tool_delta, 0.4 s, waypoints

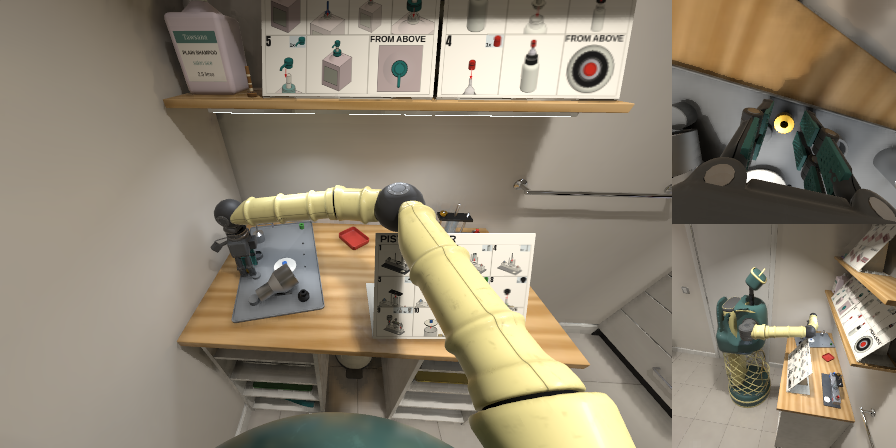R -313 609 546, 0 100 0, -17 0 99, 38. Base. Camera 641, 0 61 79, 100 0 0

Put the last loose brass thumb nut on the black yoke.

R500500501500500500493 B500500500
